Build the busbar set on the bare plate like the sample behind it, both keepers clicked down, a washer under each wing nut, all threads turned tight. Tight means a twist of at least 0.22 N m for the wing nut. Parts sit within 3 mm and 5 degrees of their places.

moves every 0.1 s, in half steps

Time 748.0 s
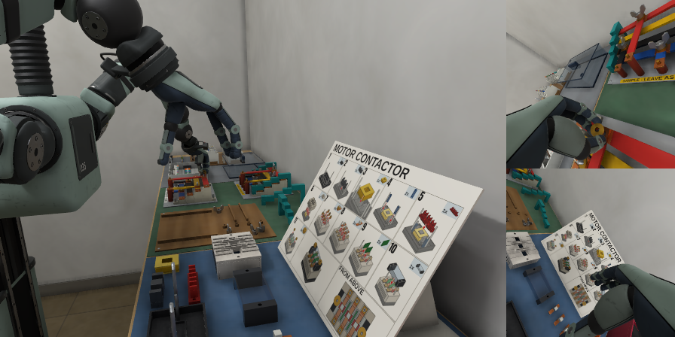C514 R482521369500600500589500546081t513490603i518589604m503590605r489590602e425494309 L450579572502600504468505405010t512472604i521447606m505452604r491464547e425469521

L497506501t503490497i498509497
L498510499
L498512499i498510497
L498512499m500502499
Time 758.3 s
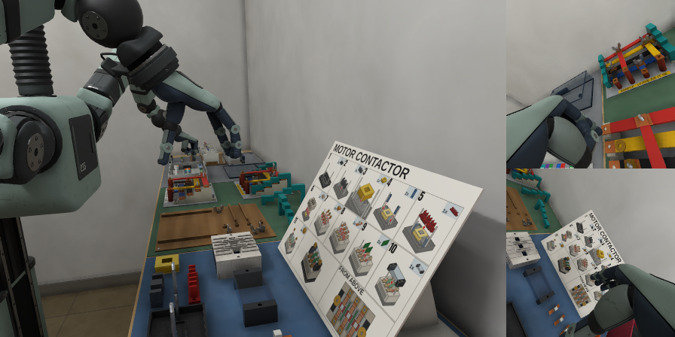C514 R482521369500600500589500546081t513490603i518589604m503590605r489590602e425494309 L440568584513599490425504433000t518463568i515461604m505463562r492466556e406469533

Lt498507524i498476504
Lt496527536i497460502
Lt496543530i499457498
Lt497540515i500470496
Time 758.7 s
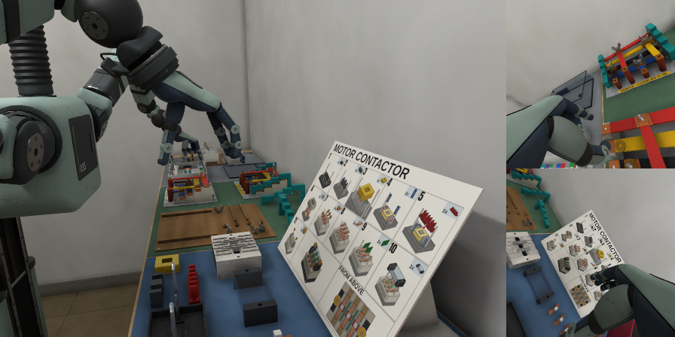C514 R482521369500600500589500546081t513490603i518589604m503590605r489590602e425494309 L440568584513599490425504433038t514492605i512420607m505463562r492466556e407469533

Lt499527501
Lt499512498
hold
hold
hold
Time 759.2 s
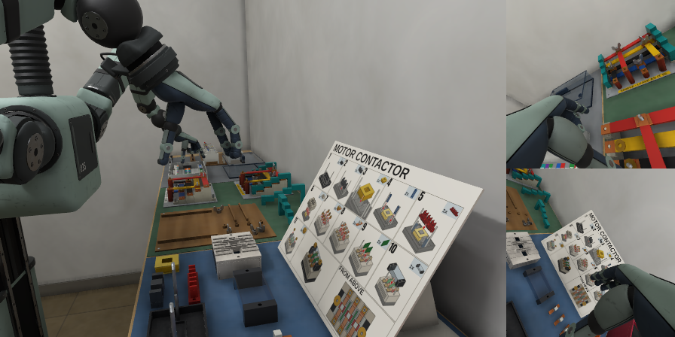C514 R482521369500600500589500546081t513490603i518589604m503590605r489590602e425494309 L440568584513599490425504433061t513510603i513411604m505463562r492466556e407469533

L498502499501518498500t500493501i500507501
L499506497502536496500t500490498i500510498
L500510500502554496500t500487493i500512493
L500514500504568495500t500488488i500511489
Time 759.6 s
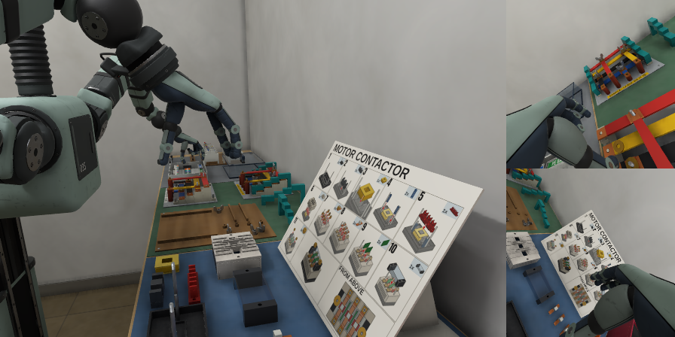C514 R482521369500600500589500546081t513490603i518589604m503590605r489590602e425494309 L440570584512598487409506459043t513498600i513424601m505463562r492466556e403474538

L500516500504574495500t500489488i500510489
L500516500506576496500t501489492i501510493
L501516498506578496500t501489497i501510497
L500518496506578496500t500496500i500499500
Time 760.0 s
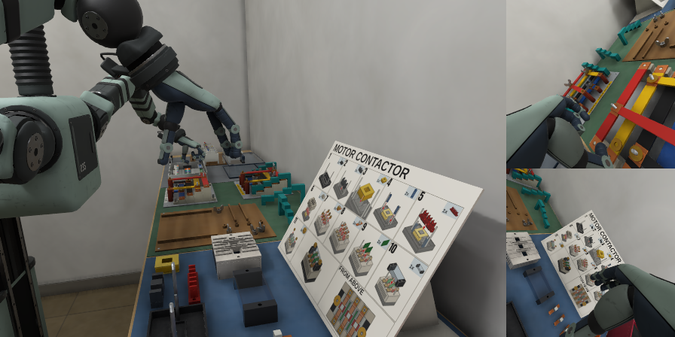C514 R482521369500600500589500546081t513490603i518589604m503590605r489590602e425494309 L441573584508599486401510514024t514486591i514436592m505463562r492466556e398488548

L500518496508576497500t500495499i500504499m500500499r500500499
L499518497511576496500t500500499m500501500r500501500
L499516502510574498500t500498499i500506499r500501500e476580522
L496514503512572499500t500499500i500503500r500500501
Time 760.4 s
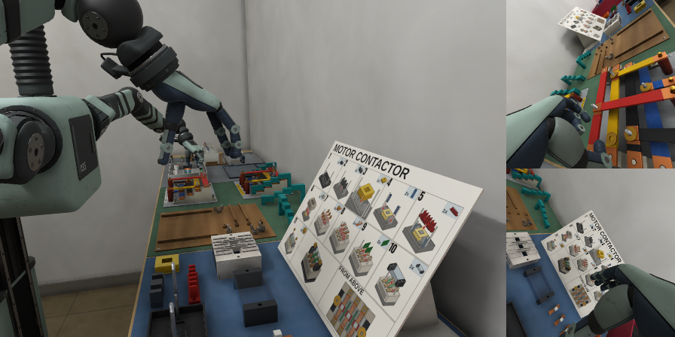C514 R482521369500600500589500546081t513490603i518589604m503590605r489590602e425494309 L441578584503599489425509565020t513484590i514439591m505464562r492467555e393506554

L499508497510572498500t500497500
L501510494512572499500t500499500i500502500r500499500
L503510495510566498500t500501500i500501500
L504510495510554498500t500501500
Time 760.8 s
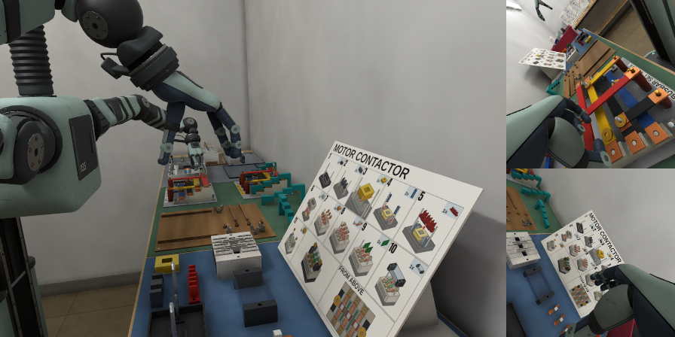C514 R482521369500600500589500546081t513490603i518589604m503590605r489590602e425494309 L441580584501600496465504593018t513482590i514441591m505464562r492466556e398513554

L502512496507538499500t501499500
L500512496504524500500
L499508497t500499500
hold
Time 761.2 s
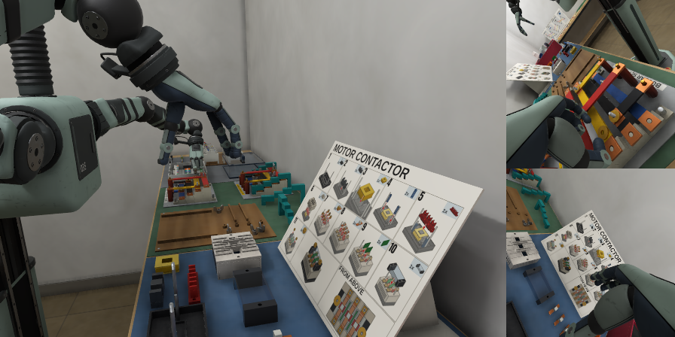C514 R482521369500600500589500546081t513490603i518589604m503590605r489590602e425494309 L442583584500600498479502598016t514481590i514441591m505464562r492466556e403515553

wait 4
L499496497
hold
hold
hold
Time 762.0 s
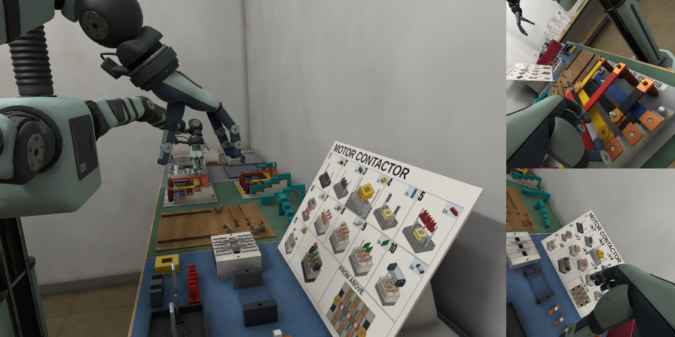C514 R482521369500600500589500546081t513490603i518589604m503590605r489590602e425494309 L442583584501600498479502598016t514481590i514441591m505464562r492466556e403515553

L497508496503502499500
L498518495
L497520496
L499514497
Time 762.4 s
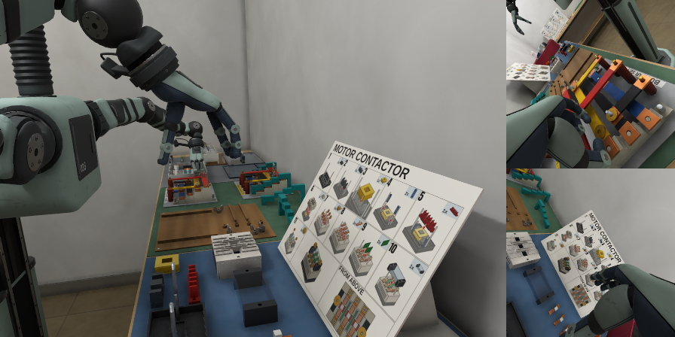C514 R482521369500600500589500546081t513490603i518589604m503590605r489590602e425494309 L442586583501600499480501598016t514481590i514441591m505464562r492466556e403515553

L498508499
hold
hold
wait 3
L499500497
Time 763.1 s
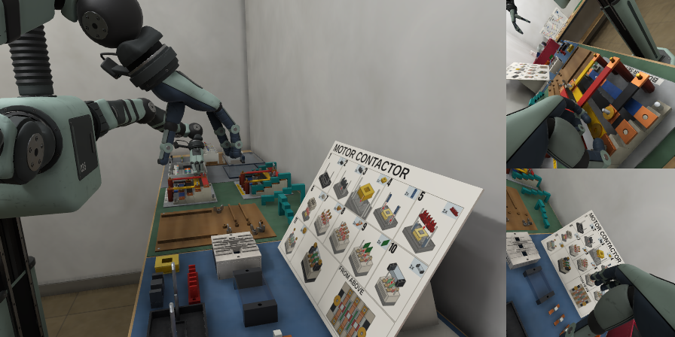C514 R482521369500600500589500546081t513490603i518589604m503590605r489590602e425494309 L442587584501600500480501598016t514481590i514441591m505464562r492466556e404516553

hold
hold
L497500496
hold
